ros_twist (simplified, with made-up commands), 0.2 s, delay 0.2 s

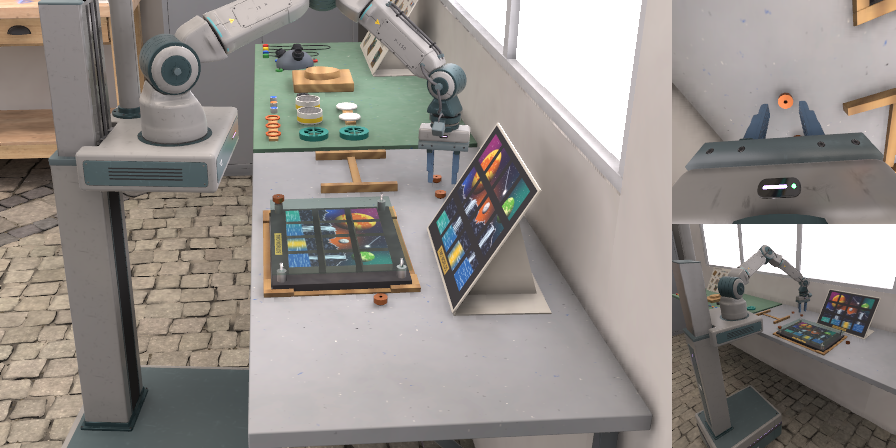R 663 21 51, 1 0 -100, -99 14 0, 42. Base. Camera 507 -1942 822, -4 91 -41, 100 4 0

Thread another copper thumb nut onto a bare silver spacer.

twist: {linear: {x: -0.002, y: 0.007, z: -0.050}, angular: {x: 0.00, y: 0.00, z: 0.00}}
gripper: {position: 0.042}
cmd_vel: {linear: {x: 0.000, y: 0.000}, angular: {z: 0.00}}
